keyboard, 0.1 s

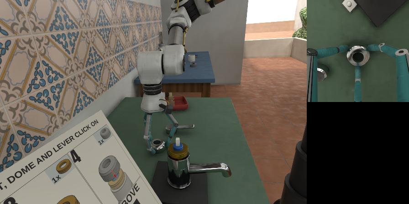R -19 411 577, 0 100 0, -100 0 -7, 53, tips 0 -32 199, 29 17 199, -29 17 199. Base. Camera 426, -3 39 92, 100 8 0

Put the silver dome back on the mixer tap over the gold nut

> r1 x15
